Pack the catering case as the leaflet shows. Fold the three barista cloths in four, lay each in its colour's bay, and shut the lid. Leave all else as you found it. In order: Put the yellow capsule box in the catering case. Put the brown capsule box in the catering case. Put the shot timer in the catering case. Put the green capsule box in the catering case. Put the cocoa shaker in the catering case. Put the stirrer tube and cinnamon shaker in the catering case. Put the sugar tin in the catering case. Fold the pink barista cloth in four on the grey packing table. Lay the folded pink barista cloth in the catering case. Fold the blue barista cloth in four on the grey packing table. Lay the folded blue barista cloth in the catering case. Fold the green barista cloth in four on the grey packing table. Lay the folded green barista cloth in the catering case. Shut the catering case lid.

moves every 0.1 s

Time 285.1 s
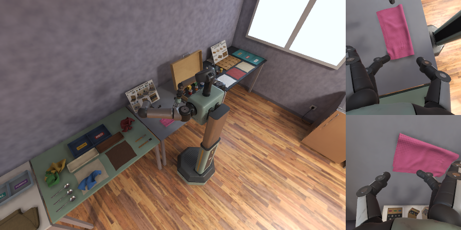C549 R513870603487599490455485412060t500461645i523601631m500538647r477602629e586766628 L463854556548584523542501409059t500539645i523399631m500462647r477399631e438751474

R503495495503514494500 L500484494499505501500
R502494496503514494500 L499483495499505502500
R502494495503515494500 L499483495499505502500
R502495496503513494500 L500485496499504501500
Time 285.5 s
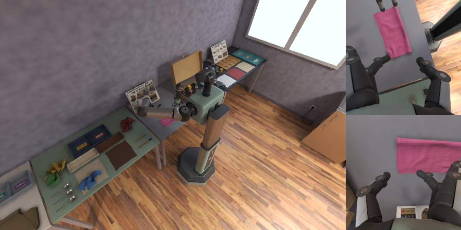C549 R514868601494600497435494424060t500461645i523601631m500538647r477602629e581766626 L462847553548586518535500406059t500539645i523399631m500462647r477399631e438746473

R502496496502510495500 L501488497499504501500
R502497497501508497500 L500492497499503501500
R502498498501505498500 L500494498
R502499499501502499500 L501496499
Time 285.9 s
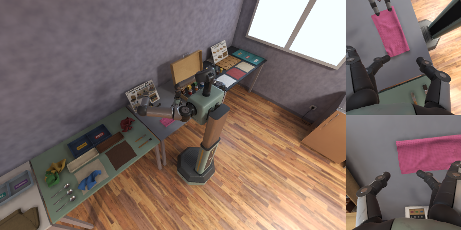C549 R514867600500600500426500433060t500461645i523601631m500538647r477602629e577766625 L462843552548586515531500405059t500539645i523399631m500462647r477399631e439744473

hold
R502499499500500500500
hold
R501499500
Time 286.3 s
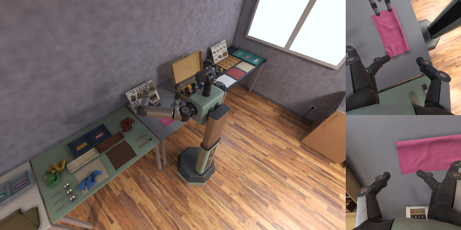C549 R514867600500600500426500433060t500461645i523601631m500538647r477602629e577766625 L462843552548586515531500405059t500539645i523399631m500462647r477399631e439743473

hold
L502499500
hold
L502499500
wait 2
Rt500498500i500502498m500502500r500499501
Rt500489503i500495504m500511502r500492507
Rt500478503i500486510m500523502r500482513
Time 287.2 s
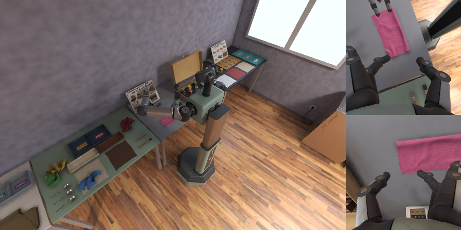C549 R514867600500600500426500433064t500459646i523599632m500540648r477601630e577766625 L462843552548586515531500405059t500539645i523399631m500462647r477399631e439743473

Rt500469500i500479513m500527500r500475515
Rt500471497i500484509m500526498r500478512
Rt500481497i500492504m500517497
Ri500499499
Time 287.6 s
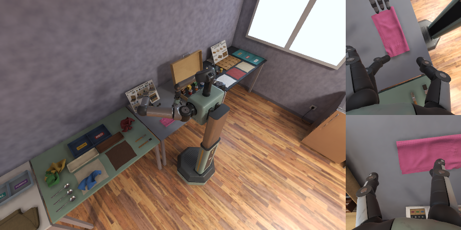C549 R514867600500600500426500433125t500428646i523575648m500571648r477576645e577766625 L462843552548586515531500405059t500539645i523399631m500462647r477399631e439743473

Ri500503498
Ri500504497
R501500499t500501500i500501498m500499500r500499501
R501503499t500505502i500498499m500497501r500496502
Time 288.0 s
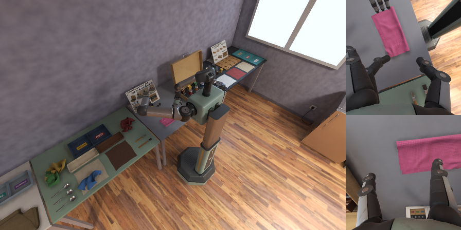C549 R514867600500600500426500433126t500425645i523572649m500573647r477574646e577766625 L462843552548586515531500405059t500539645i523399631m500462647r477399631e439743473

R501506499t500501499i500500497m500499500r500498500
R501509499t500503499i500498497m500496500r500495500
R500511499t500505499i500496497m500493500r500493499
R500512499t500509499i500493498m500491499r500491499
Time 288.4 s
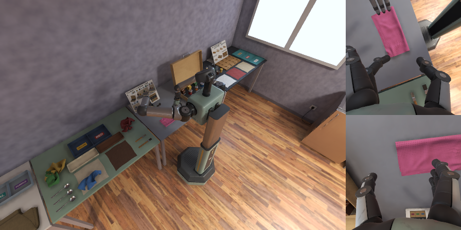C549 R514871600500600500426500433122t500429645i523568647m500569647r477569647e576768624 L462843552548586515531500405059t500539645i523399631m500462647r477399631e439743473

R500512499t500510499i500490499m500490499r500490499
R500512499t500509500i500496500m500496500r500496500
R499511500t500507500i500496500m500496500r500496500
R499510500t500507500i500495500m500494500r500495500
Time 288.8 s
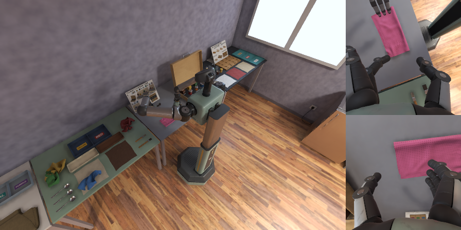C549 R513876600500600500426500433104t500439645i523560647m500561647r477560647e575772622 L462843552548586515531500405059t500539645i523399631m500462647r477399631e439743473

R499511498500499500500t500507500i500491500m500491500r500491500e493503496
R499511497t500507499i500489500m500489500r500489500
R499510498t500507499i500488500m500489500r500488500
R499511498t500506500i500495500m500495500r500495500
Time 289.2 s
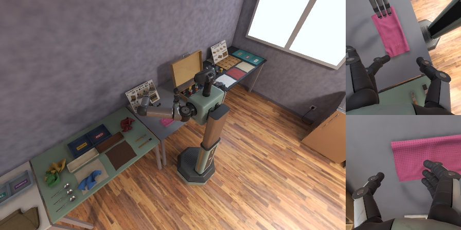C549 R512881599501600500426500432085t500447645i523549646m500549647r477549647e572773620 L462843552548586515531500405059t500539645i523399631m500462647r477399631e439744473

R500512498t500506500i500495500m500495500r500495500
R501512499t500507500i500495500m500495500r500495500
R500512499t500508500i500491500m500491500r500491500
R499511498t500509500i500489500m500489500r500489500
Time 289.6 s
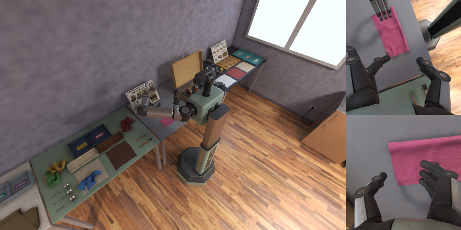C549 R511887598501600500426500432072t500453645i523543646m500543646r477543646e571777618 L462843552548586515531500405059t500539645i523399631m500462647r477399631e439744473

R499511498t500509500i500488500m500488500r500488500
R500512498500499501500t500508500i500489500m500488500r500489500
R501512498t500509500i500495500m500495500r500495500
R501512499t500510500i500495500m500495500r500495500
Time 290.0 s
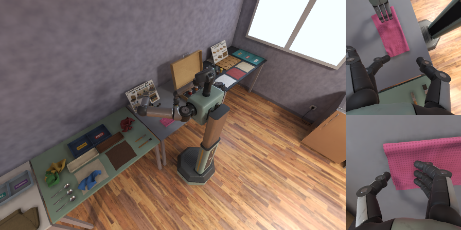C549 R511893598500600500427500432051t500462645i523531647m500530647r477531647e570780617 L462843552548586515531500405059t500539645i523399631m500462647r477399631e439744473

R501510499t500506499
R501508499t500501500i500499500m500499500r500499500
R501504500t500502500i500499500m500499500r500499500
R501501500t500504500i500498500m500498500r500498500
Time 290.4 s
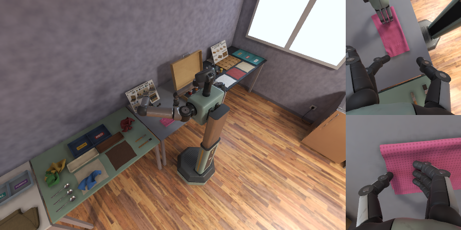C549 R510896597500600500427500432044t500467645i523529647m500529647r477529647e570783615 L462843552548586515531500405059t500539645i523399631m500462647r477399631e439744473

Rt500510498i500495499m500495499r500495499
Rt500514497i500493499m500493499r500493499
Rt500510498
Rt500505500
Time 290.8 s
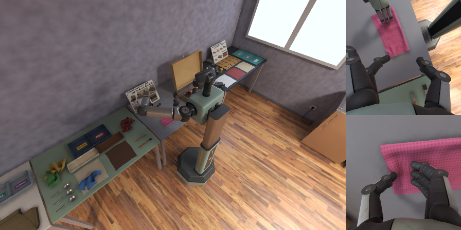C549 R510896597500600500427500432027t500478643i523523646m500523646r477523646e570783615 L462843552548586515531500405059t500539645i523399631m500462647r477399631e439744473

Rt500501501i500497500m500497500r500497500
Rt500499501
Rt500498501
hold
Ri500500501
R502500500t500498501m500500501r500500501
R501500501
R501500501m500501500r500501500
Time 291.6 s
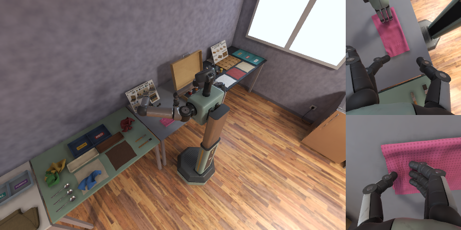C549 R510896598500600500427500432026t500477645i523521646m500520646r477520646e570783615 L462843552548586515531500405059t500539645i523399631m500462647r477399631e439744473

Rt500497500i500502500m500503500r500503500
Rt500497500i500504500m500504500r500504500
Rt500496500i500505500m500504500r500504500
Rm500504500
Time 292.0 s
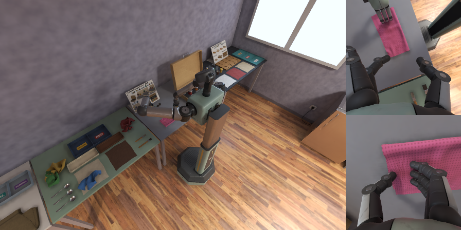C549 R510897598500600500427500432032t500474645i523524646m500524646r477524646e570783615 L462843552548586515531500405059t500539645i523399631m500462647r477399631e439744473

Rt500499500i500501500m500501500r500501500
Rt500503500i500499500m500499500r500499500
Rt500509497i500495499m500495499r500496499
Rt500516495i500492498m500492498r500492498
Rt500518494i500490498m500491498r500491498
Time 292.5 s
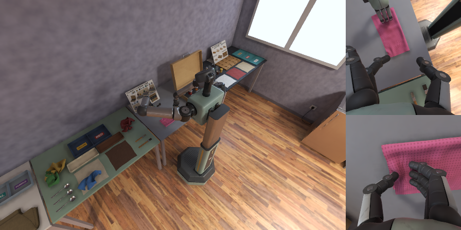C549 R510897598500600500427500432019t500483642i523519645m500519645r477519645e570783615 L462843552548586515531500405059t500539645i523399631m500462647r477399631e439744473

Rt500516494i500491498m500491498r500491498
Rt500512496i500492499m500492499r500492499
Rt500508498i500493499m500493499r500493499
Rt500505499i500494499m500494499r500494499
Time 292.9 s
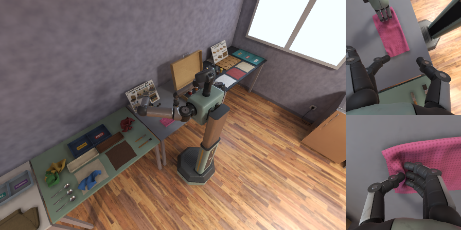C549 R510897598500600500427500432000t500495639i523510644m500513644r477510644e570783615 L462843552548586515531500405059t500539645i523399631m500462647r477399631e439744473

Rt500506499i500495499m500493499r500495499
Rt500507498i500496499m500492498r500496499
Rt500508497i500496499r500496499
Rt500508496m500490497r500497500
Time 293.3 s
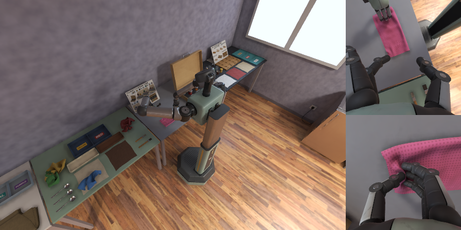C549 R510897598500600500427500432000t500496640i523505643m500513645r477505642e570783615 L462843552548586515531500405059t500539645i523399631m500462647r477399631e439744473

Rt500509496i500497500m500489497r500497500
hold
Ri500497500r500498500
Rt500510495m500488496r500498500
Ri500497499r500498500
Rt500511495m500487496
Rr500498500
hold
Rt500511494i500497499m500486495r500498499
Rm500485495
Rt500512494
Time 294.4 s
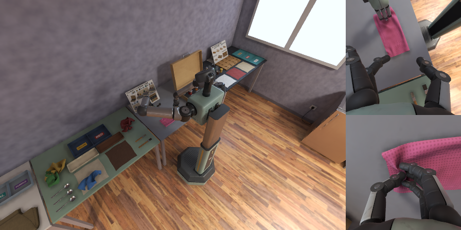C549 R510896598500600500427500432000t500496641i523500642m500513647r477501642e570783615 L462843552548586515531500405059t500539645i523399631m500462647r477399631e439744473

R501498499i500499500r500499500
R501496499
R500493499i500499500r500499500
R500489499m500483494r500498500
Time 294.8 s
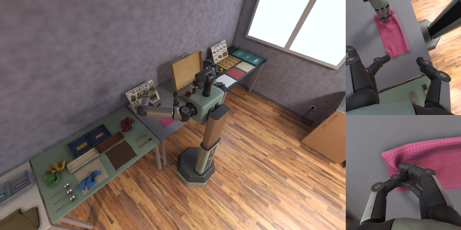C549 R510895597500600500427500432000t500498641i523500642m500514648r477500642e570782615 L462843552548586515531499405059t500539645i523399631m500462647r477399631e439744473

R500487499t500511494i500498500
R500488499t500511494
R500488498
R500487497t500511494r500499500
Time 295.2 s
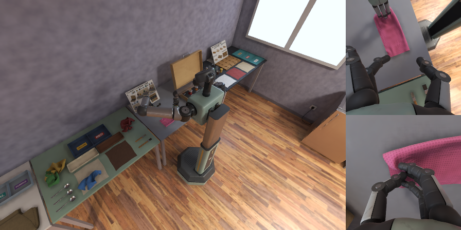C549 R509890597500600500427500432000t500499641i523498643m500515648r477499642e570779617 L462843552548586515531500405059t500539645i523399631m500462647r477399631e439744473

R500489497i500498499m500482493
R500491498m500481493
R501493499r500499500
R501495500t500510495i500499500
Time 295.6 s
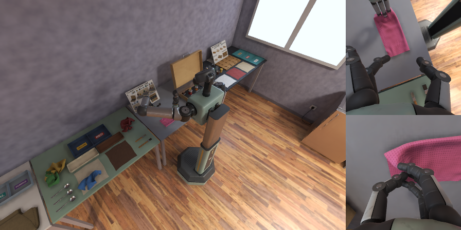C549 R509886596500600500427500432000t500501640i523497642m500515649r477498643e570777618 L462843552548586515531500405059t500539645i523399631m500462647r477399631e439744473

Rr500499499
Rm500481492r500499499
Ri500499500m500480492r500498500
Rr500499500
hold
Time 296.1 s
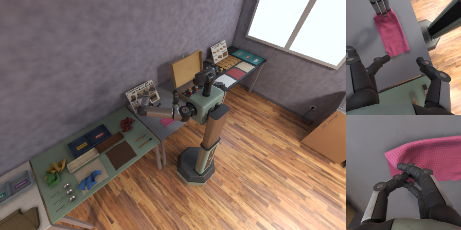C549 R509886596500600500427500432000t500503639i523496642m500515649r477496642e570777618 L462843552548586515531500405059t500539645i523399631m500462647r477399631e439744473

Rt500508496i500499500
R502501500t500508495m500479492r500499500
R503504500
R504507499t500509495i500499500e496501497
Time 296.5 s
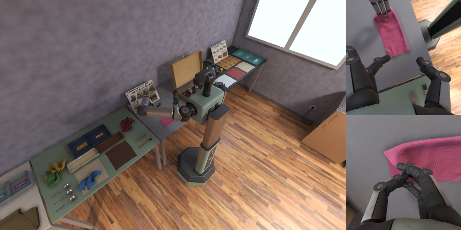C549 R509887596500600500427500432000t500503640i523495642m500514650r477495642e570778617 L462843552548586515531500405059t500539645i523399631m500462647r477399631e439744473

R504509499e496502496
R504510499e498506496
R505511498500500500500i500499500m500479491r500499500
R505509498
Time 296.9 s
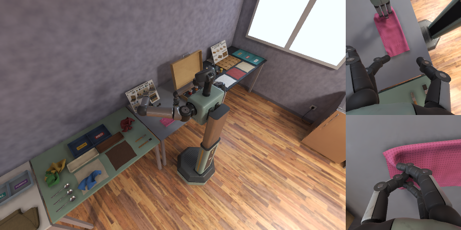C549 R511892596500600500427500432000t500503640i523495642m500514650r477495642e570780616 L462843552548586515531499405059t500539645i523399631m500462647r477399631e439743473

R503507499
R502505499m500478491
R502503500
Rt500510495
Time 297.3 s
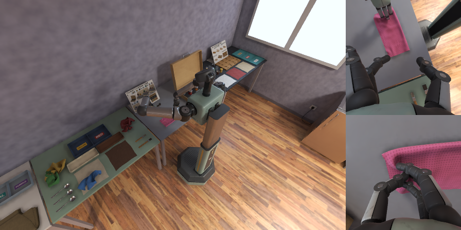C549 R511894596500600500427500432000t500503640i523494642m500514650r477494642e570781616 L462843552548586515531500405059t500539645i523399631m500462647r477399631e439743473

hold
Ri500499500
Rt500510494r500499500
hold
Rt500504497i500503501m500481492r500503501
Rt500493502i500511503m500489495r500511503
Rt500485504i500516504m500495496r500516504
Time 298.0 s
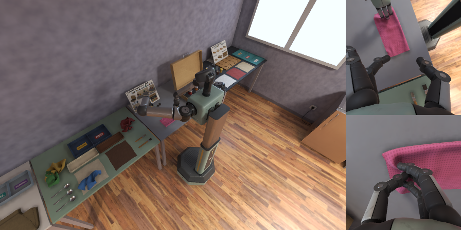C549 R511894596500600500427500432000t500501641i523499644m500511648r477499644e570781616 L462843552548586515531500405059t500539645i523399631m500462647r477399631e439743473

Rt500484505i500514504
Ri500509502
Rt500494502
Rm500501500
Rt500498500i500502500m500502500r500502500
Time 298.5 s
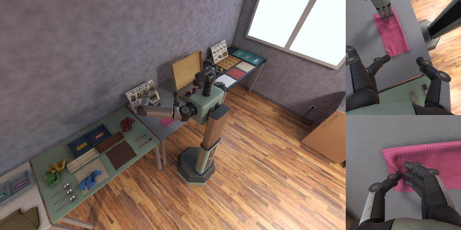C549 R511894596500600500427500432004t500488645i523510646m500510646r477510646e570781616 L462843552548586515531500405059t500539645i523399631m500462647r477399631e439743473

Rt500495500i500505500m500505500r500505500
hold
hold
hold
hold
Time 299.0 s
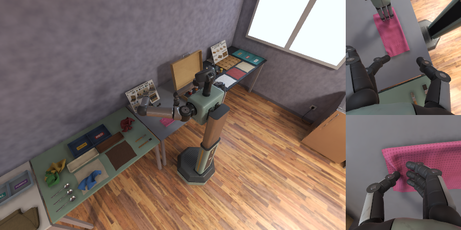C549 R511894596500600500427500432014t500484645i523515646m500514646r477515646e570781616 L462843552548586515531500405059t500539645i523399631m500462647r477399631e439743473

Rt500498500i500502500m500502500r500502500
Rt500496500i500504500m500505500r500504500
Rm500504500
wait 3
Rt500498500i500502500m500502500r500502500
R502498500t500495500i500505500m500505500r500505500
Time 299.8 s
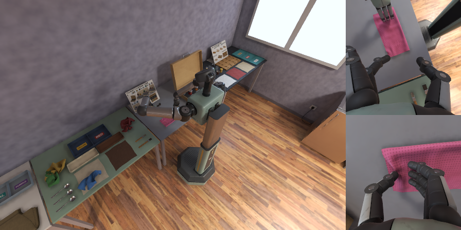C549 R511894596500600500427500432022t500480645i523519646m500519646r477519646e570781616 L462843552548586515531500405059t500539645i523399631m500462647r477399631e439743473

R502497500t500498500i500501500m500501500r500502500
R501495500t500496500i500504500m500504500r500504500
R501492499t500499500i500501500m500501500r500501500
R501487500t500495500i500505500m500505500r500505500
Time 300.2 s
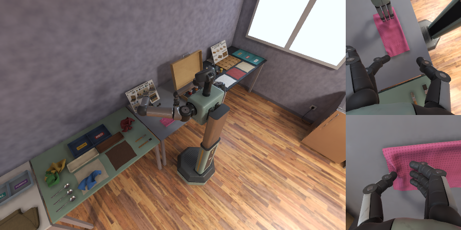C549 R511892596500600500427500432029t500476645i523522647m500522646r477523646e570780616 L462843552548586515531500405059t500539645i523399631m500462647r477399631e439743473

R502484501t500499500i500501500m500501500r500501500
R502484500t500496500i500504500m500504500r500504500
R502486499t500499500i500501500m500501500r500501500
R502490499t500495500i500504500m500504500r500504500
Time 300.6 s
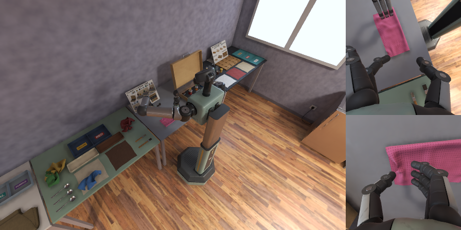C549 R511886596500600500427500432035t500473645i523526647m500525647r477526646e571777618 L462843552548586515531500405059t500539645i523399631m500462647r477399631e439743473

R501492500t500493500i500507500m500507500r500507500
Rt500492500i500507500m500507500r500507500
hold
hold
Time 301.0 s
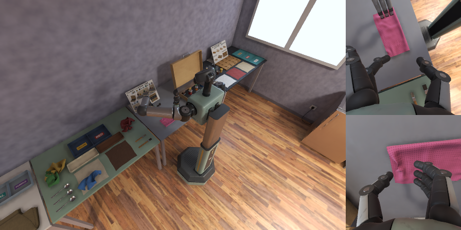C549 R511884596500600500427500432048t500467645i523532647m500532647r477532646e572776619 L462843552548586515531500405059t500539645i523399631m500462647r477399631e439743473

hold
Ri500501500m500501500r500501500
Rt500494502i500510502m500506502r500510502
Rt500481503i500530501m500520503r500530502
Rt500467502i500554492m500532502r500549495
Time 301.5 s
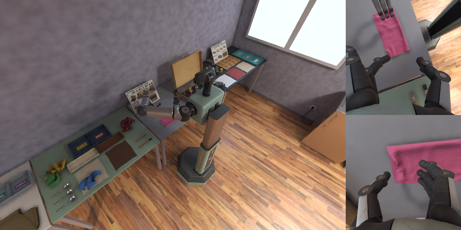C549 R511884596500600500427500432069t500457648i523549649m500543649r477550649e572776619 L462843552548586515531500405059t500539645i523399631m500462647r477399631e439743473

Rt500467499i500554486m500534498r500552487
Rt500473497i500537486m500525497r500537486
Ri500518490m500513497r500520489
Ri500512491r500512491
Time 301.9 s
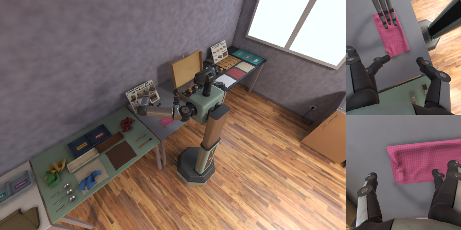C549 R511884596500600500427500432126t500427646i523596635m500573647r477594636e572776619 L462843552548586515531500405059t500539645i523399631m500462647r477399631e439743473

Rr500509493
Rt500500499m500499500r500507494
R501500500t500502500m500496501r500503497
R501501500t500507502i500498501m500488504r500497502
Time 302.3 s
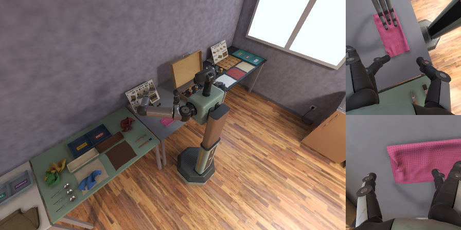C549 R511884596500600500427500432126t500427646i523602629m500571647r477601630e572776619 L462843552548586515531500405059t500539645i523399631m500462647r477399631e439743473

R502502500t500501499i500500499m500498499r500501499
R502503501499500501500t500504499i500501499m500497499
R502504502t500505499m500497498
R502504501t500504499m500497499
